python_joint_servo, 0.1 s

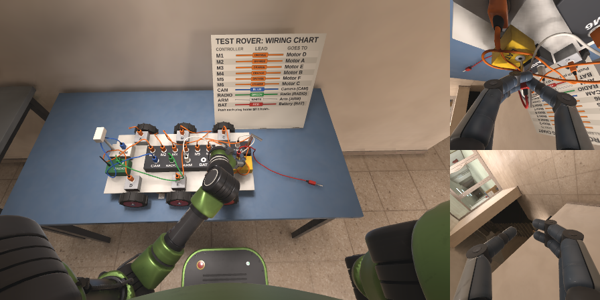R joints 89 15 118 -12 -34 -145, 108 -862 1209, 20 -87 -44, 39 49 -78, 26, tips 0 -22 146, 12 21 147, -12 21 147. L joints -45 -9 121 134 68 95, 468 -54 965, 51 -44 -74, 78 60 18, 0, tips 0 10 144, 12 3 143, -12 -13 146. Torso joints 658. Base. Head -1 60. Camera 98 -4 1647, 50 -1 -87, -3 -100 0
right.servo_j([1.548, 0.263, 2.059, -0.211, -0.595, -2.525])
right.gripper.move(0.026)
right.move_thumb(0.000, -0.022, 0.146)
right.move_index(0.012, 0.021, 0.147)
right.move_middle(-0.012, 0.021, 0.147)
left.servo_j([-0.783, -0.160, 2.118, 2.339, 1.182, 1.657])
left.gripper.move(0.000)
left.move_thumb(0.000, 0.010, 0.144)
left.move_index(0.012, 0.003, 0.143)
left.move_middle(-0.012, -0.013, 0.146)
torso.move(0.658)
base.move(0.000, 0.000, 0.000)
head.move(-0.026, 1.047)

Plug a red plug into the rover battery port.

left.servo_j([-0.791, -0.161, 2.118, 2.336, 1.186, 1.662])
left.move_thumb(0.000, 0.002, 0.140)
left.move_index(0.012, 0.006, 0.141)
left.move_middle(-0.012, 0.003, 0.140)
